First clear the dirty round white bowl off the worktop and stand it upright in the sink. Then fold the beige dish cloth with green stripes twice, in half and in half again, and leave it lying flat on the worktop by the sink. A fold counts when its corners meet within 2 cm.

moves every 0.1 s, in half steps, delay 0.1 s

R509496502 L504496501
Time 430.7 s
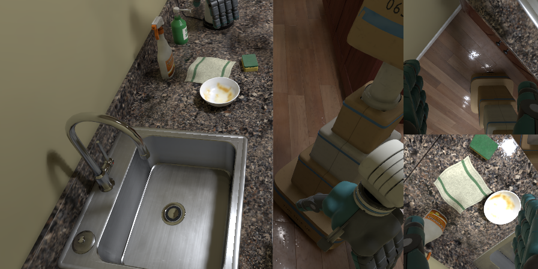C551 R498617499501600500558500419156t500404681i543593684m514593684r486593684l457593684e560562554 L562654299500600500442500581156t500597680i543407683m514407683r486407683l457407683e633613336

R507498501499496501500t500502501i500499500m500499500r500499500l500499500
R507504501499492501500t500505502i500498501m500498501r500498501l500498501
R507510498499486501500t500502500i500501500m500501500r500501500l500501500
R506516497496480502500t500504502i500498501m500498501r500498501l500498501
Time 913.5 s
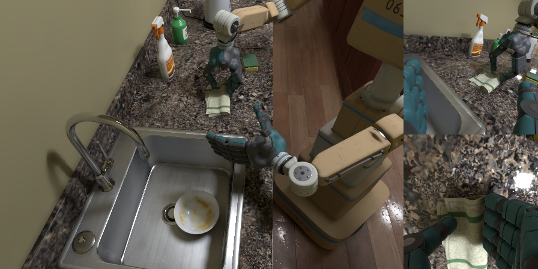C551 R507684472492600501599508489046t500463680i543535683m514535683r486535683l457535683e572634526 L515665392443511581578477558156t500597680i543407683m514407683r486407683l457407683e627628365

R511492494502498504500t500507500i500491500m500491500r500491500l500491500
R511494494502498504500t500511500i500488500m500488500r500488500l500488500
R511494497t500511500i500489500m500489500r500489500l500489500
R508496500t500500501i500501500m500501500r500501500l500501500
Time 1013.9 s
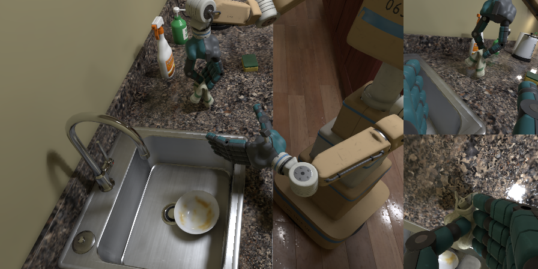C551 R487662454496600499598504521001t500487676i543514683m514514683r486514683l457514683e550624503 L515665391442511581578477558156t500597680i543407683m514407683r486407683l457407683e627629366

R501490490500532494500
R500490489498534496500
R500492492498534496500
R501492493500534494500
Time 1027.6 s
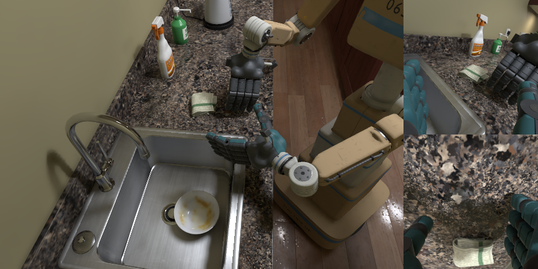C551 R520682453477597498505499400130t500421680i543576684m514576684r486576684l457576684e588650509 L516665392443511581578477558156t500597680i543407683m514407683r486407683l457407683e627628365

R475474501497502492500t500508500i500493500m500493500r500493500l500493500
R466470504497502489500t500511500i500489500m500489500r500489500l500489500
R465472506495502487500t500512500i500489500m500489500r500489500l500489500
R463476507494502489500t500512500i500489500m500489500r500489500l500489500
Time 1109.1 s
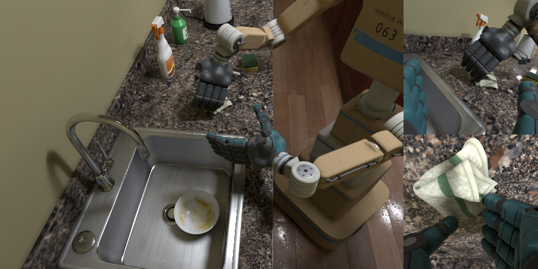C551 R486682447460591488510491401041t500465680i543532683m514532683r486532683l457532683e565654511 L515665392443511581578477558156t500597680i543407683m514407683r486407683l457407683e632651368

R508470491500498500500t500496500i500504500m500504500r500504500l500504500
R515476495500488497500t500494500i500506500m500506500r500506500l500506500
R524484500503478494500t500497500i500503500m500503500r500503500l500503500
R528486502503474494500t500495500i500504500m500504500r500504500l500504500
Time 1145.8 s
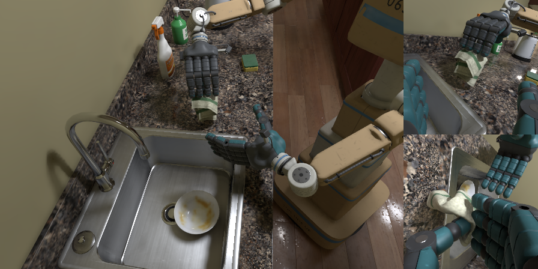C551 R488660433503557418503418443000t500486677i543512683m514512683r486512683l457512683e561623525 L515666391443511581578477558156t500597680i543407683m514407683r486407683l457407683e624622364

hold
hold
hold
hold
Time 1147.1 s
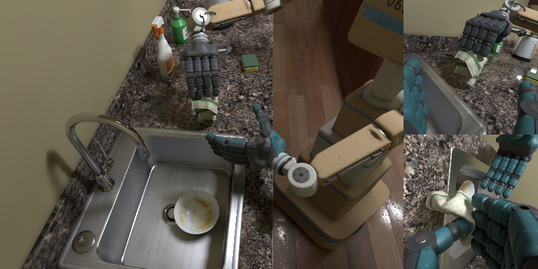C551 R488660432503557418503418444000t500486677i543512683m514512683r486512683l457512683e561623524 L515666391443511581578477558156t500597680i543407683m514407683r486407683l457407683e624622364

R509494473496500499500
R510496471494500500500
R510496468494502500500
R509496467
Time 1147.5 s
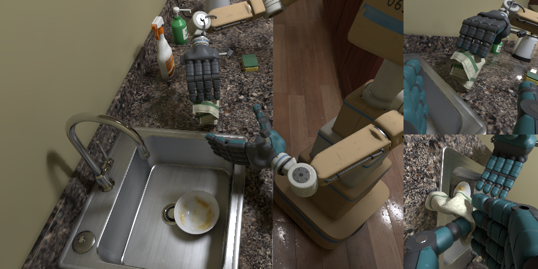C551 R489660425504554416503416446000t500486677i543512683m514512683r486512683l457512683e561626520 L515666391443511581578477558156t500597680i543407683m514407683r486407683l457407683e624622364

R508496464497500500500
R510500463496500502500
R507506474497500500500m500492497r500492497
R505510491497500500500
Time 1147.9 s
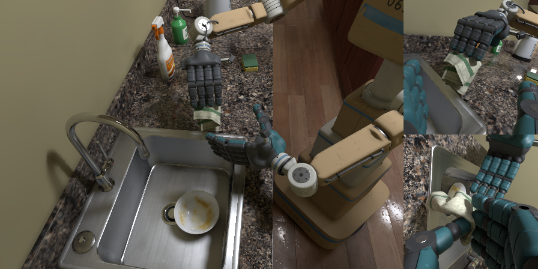C551 R490661418503552414502414449000t500486677i543512683m514512683r486512683l457512683e562629515 L515666391443511581578477558156t500597680i543407683m514407683r486407683l457407683e624622364

R503512511
R507516525i500492497
R505512530
R504512531
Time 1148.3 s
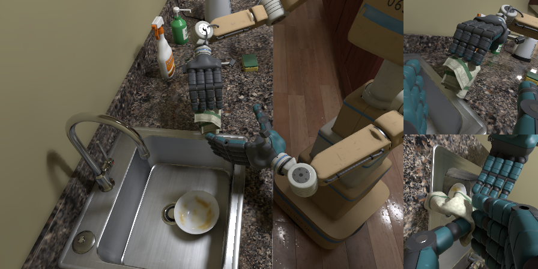C551 R491664420504551414502414449000t500486677i543512683m514512683r486512683l457512683e563630516 L515666391443511581578477558156t500597680i543407683m514407683r486407683l457407683e624623364

R504510531
R504510531
R504510531
R503510532
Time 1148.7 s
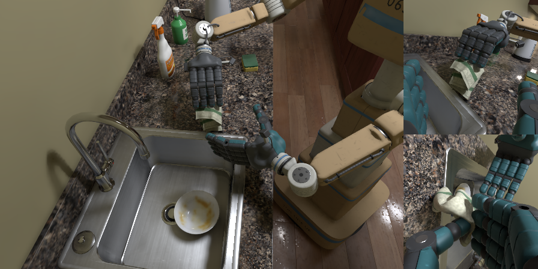C551 R491667427503551414503414449000t500486677i543512683m514512683r486512683l457512683e565629521 L515666391443511581578477558156t500597680i543407683m514407683r486407683l457407683e624622364

R504510528
R504510522
R505506515
R505502510
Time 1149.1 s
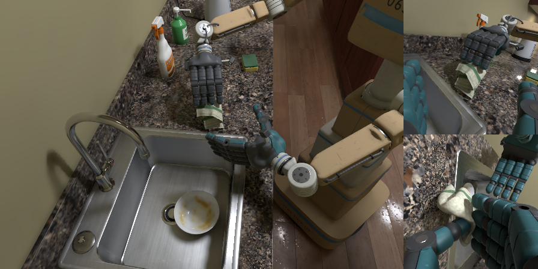C551 R491670433503551414502414449000t500486677i543512683m514512683r486512683l457512683e566628524 L515665391443511581578477558156t500597680i543407683m514407683r486407683l457407683e624622364

R504500504
hold
hold
hold
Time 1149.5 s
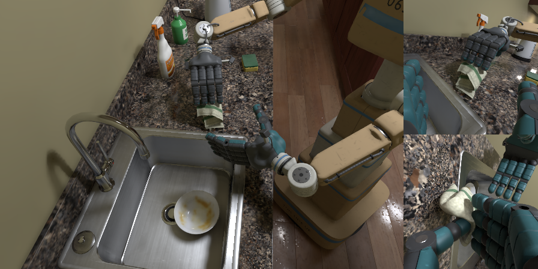C551 R491671434503551414502414449000t500486677i543512683m514512683r486512683l457512683e566628524 L515666391443511581578477558156t500597680i543407683m514407683r486407683l457407683e624622364

R503496503
R502500507
R503504514
R504506520503500500500
R504508522
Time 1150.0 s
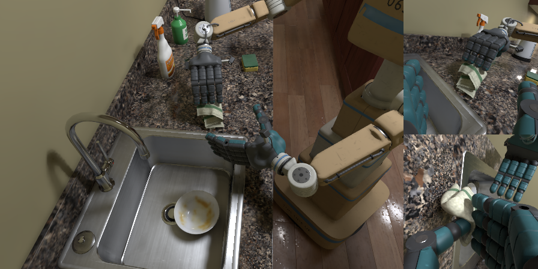C551 R491672436503551414502414449000t500486677i543512683m514512683r486512683l457512683e566628524 L515666391443511581578477558156t500597680i543407683m514407683r486407683l457407683e624622364

R505512524
R504514525
R504512525503500500500
R505510524
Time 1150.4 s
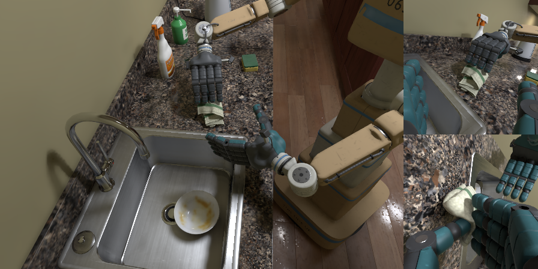C551 R491676441504552415502415448000t500486677i543512683m514512683r486512683l457512683e567628526 L515666391443511581578477558156t500597680i543407683m514407683r486407683l457407683e624622364

R504510525
R502510524501500501500
R502512524
R502512524503500500500
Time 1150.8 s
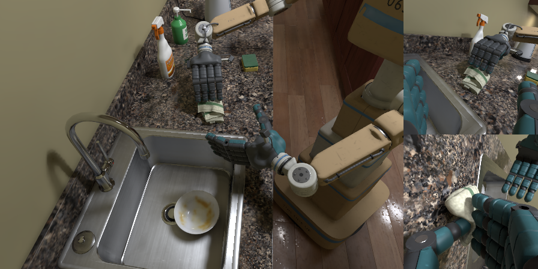C551 R491679447504553415503415447000t500486677i543512683m514512683r486512683l457512683e567627528 L515665391443511581578477558156t500597680i543407683m514407683r486407683l457407683e624622364

R502510524
R502508521503502500500
R502508521
R502504515503500500500
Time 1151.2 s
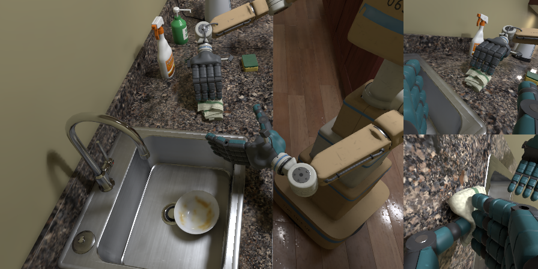C551 R491683452503555416502416445000t500486677i543512683m514512683r486512683l457512683e568626530 L515665391443511581578477558156t500597680i543407683m514407683r486407683l457407683e624622364

R503502508
R503498503501500501500
hold
hold
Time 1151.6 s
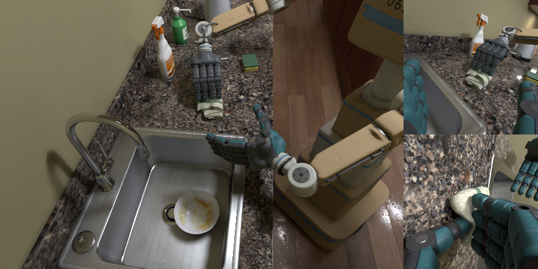C551 R491683454503555417502417445000t500486677i543512683m514512683r486512683l457512683e568626530 L515666391443511581578477558156t500597680i543407683m514407683r486407683l457407683e624622364

R503498503
R503500506
R502502507503500500500
R502504507
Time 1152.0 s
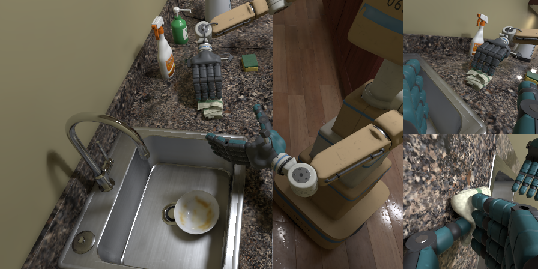C551 R491684455503556417502417444000t500486677i543512683m514512683r486512683l457512683e567626530 L515665391443511581578477558156t500597680i543407683m514407683r486407683l457407683e624622364

R504504504
R506502503
R504500501
hold
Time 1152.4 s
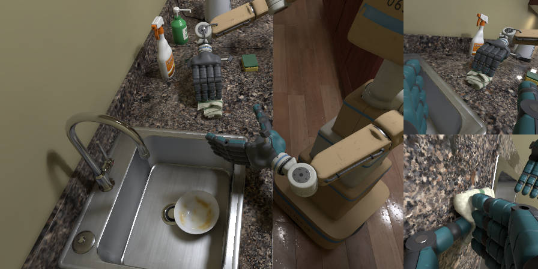C551 R491686455504557418502418443000t500486677i543512683m514512683r486512683l457512683e567626530 L515665391443511581578477558156t500597680i543407683m514407683r486407683l457407683e624622364

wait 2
Rt500512495i500493497m500493497r500493497l500493497
Rt500504499i500498499m500498499r500498499l500498499
Rt500496502i500504500m500504500r500504500l500504500
Rt500493503i500506500m500505500r500505500l500506500
Rt500492503i500504500m500505500r500505500l500504500
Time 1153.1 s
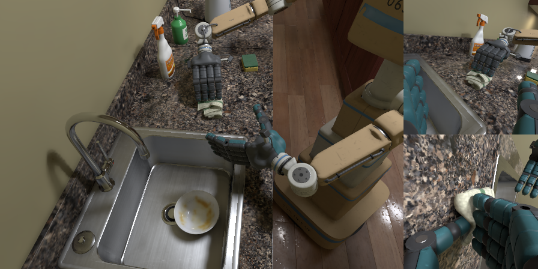C551 R491686455503557418502418443004t500485678i543515683m514515683r486515683l457515683e567626529 L515665391443511581578477558156t500597680i543407683m514407683r486407683l457407683e624622364

Rt500493502m500504500
R504490498501500501500t500490502i500504500m500505500r500505500l500504500
R504480496504500501500t500491501m500504500r500504500
R505474491510500501500i500505500m500505500r500505500l500505500
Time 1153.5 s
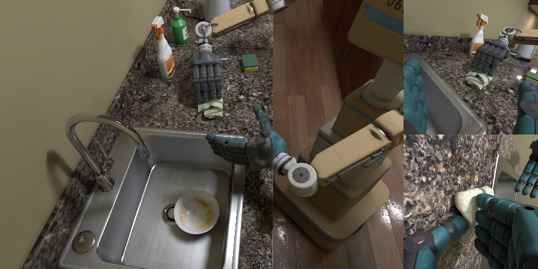C551 R491685455503557418502418443017t500477681i543519683m514519683r486519683l457519683e568626530 L515666391443511581578477558156t500597680i543407683m514407683r486407683l457407683e624622364

R504476490518500501500t500492499i500509500m500509500r500509500l500509500
R504480493526500502500t500497499i500505500m500505500r500505500l500505500
R503484500528500502500t500493499i500509500m500509500r500509500l500509500
R503486503528500502500t500497500i500504500m500504500r500504500l500504500
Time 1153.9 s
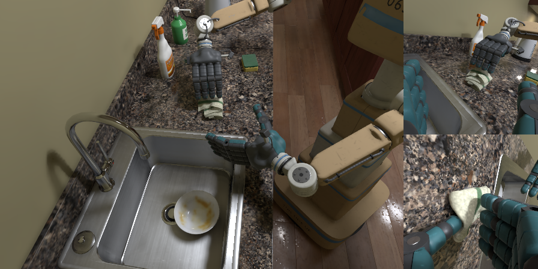C551 R491681454503569428503428431031t500470680i543527683m514527683r486527683l457527683e567624532 L515665391443511581578477558156t500597680i543407683m514407683r486407683l457407683e624622364

R503486503528498502500t500492500i500508500m500508500r500508500l500508500
R503482500528498502500t500495500i500504500m500504500r500504500l500504500
R506476497528500502500t500491500i500508500m500508500r500508500l500508500
R506470497527500503500t500495500i500503500m500503500r500503500l500503500
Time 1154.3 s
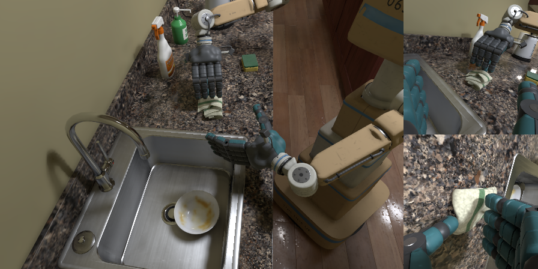C551 R491678454502585447504447416046t500463680i543535683m514535683r486535683l457535683e564623529 L515666391443511581578477558156t500597680i543407683m514407683r486407683l457407683e624622364

R507468498526498507500t500491500i500508500m500508500r500508500l500508500
R508466500522496512500t500489500i500509500m500509500r500509500l500509500
R513466501520494516500t500491500
R514474499519492518500i500505500m500505500r500505500l500505500
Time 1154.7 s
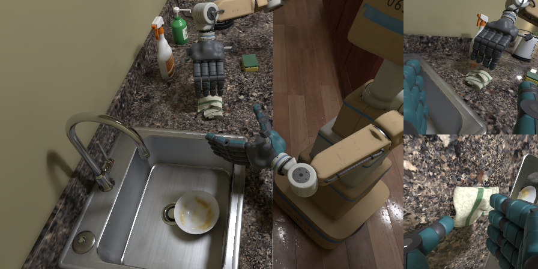C551 R492673455497592460508461408062t500455680i543543683m514543683r486543683l457543683e562623528 L515666391443511581578477558156t500597680i543407683m514407683r486407683l457407683e624622364

R512484492513492515500
R508490480510492512500
R506492470510492509500
R505496459510492509500
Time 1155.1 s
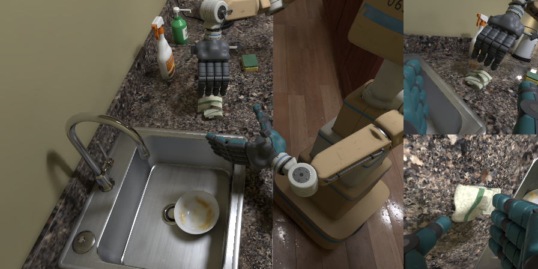C551 R493670452489595470518472406068t500452680i543546683m514546683r486546683l457546683e563625526 L515665391443511581578477558156t500597680i543407683m514407683r486407683l457407683e624622364

R504498449509492511500
R504498455506494508500
hold
hold
